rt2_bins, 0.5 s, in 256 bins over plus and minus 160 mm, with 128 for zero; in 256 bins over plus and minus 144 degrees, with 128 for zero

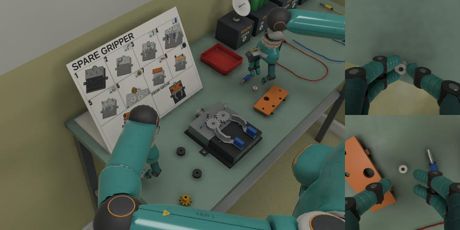R 502 -317 73, 4 -1 -100, 95 -31 4, 27, tips 0 -23 146, 12 22 147, -12 21 147. L 509 218 38, 4 1 -100, -95 -31 -4, 5, tips 0 12 146, 12 -10 147, -12 -10 147. Base. Camera 79 566 915, 45 -48 -75, -71 -71 3

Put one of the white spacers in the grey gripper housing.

0 128 128 128 128 128 128 200 128 128 128 128 128 128 128 128 128 123 47 171 128 128 121 255 128 128 128 128 128 128 128 128 128 128 128 128
